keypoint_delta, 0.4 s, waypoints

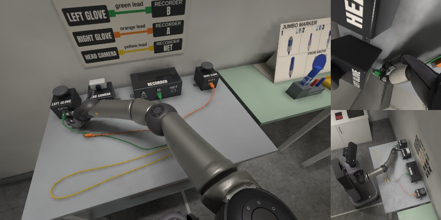R -431 524 408, -97 6 22, 4 100 -6, 5, tips 11 30 105, 19 47 105, 6 48 105, -8 36 47. Base. Head -26 50. Camera 568, 0 76 65, 100 0 0

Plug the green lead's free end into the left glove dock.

R498499509500504500500495500t505524489i498488495m499488494r500500500 B500500500
